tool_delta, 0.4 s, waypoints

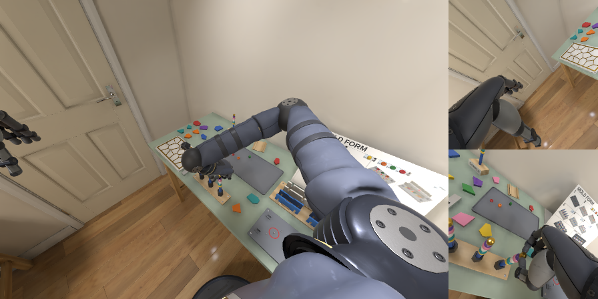R -16 521 375, 0 100 1, 79 -1 61, 4, tips 18 33 106, 18 59 108, 7 45 65, -10 42 57, -21 41 52. L -441 231 235, 0 100 0, 51 0 -86, 96, tips 15 12 123, 21 -106 124, 4 -106 125, -13 -107 122, -28 -104 102. Base. Head -31 44. Camera 669, 0 69 73, 100 0 0

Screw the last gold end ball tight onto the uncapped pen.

R501501501500500435508t499494500i499508500m500499505r500500503l500499502 L500500500 B500500500 E501500
